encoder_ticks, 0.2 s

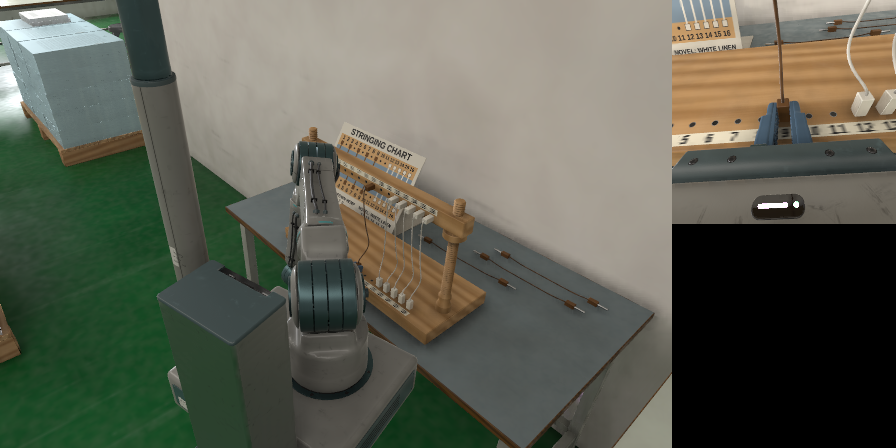R joints -40 77 8 103 -122 78 -4, 541 259 67, 91 -23 -33, -25 -97 0, 13. Torso joints 610. Base. Camera -416 -369 977, 67 49 -55, 59 -81 0
1588,2925,2143,3225,658,2931,2000,13,610,0,0,2048

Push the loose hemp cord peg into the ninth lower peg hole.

1586,2927,2144,3225,659,2932,2001,28,610,0,0,2048
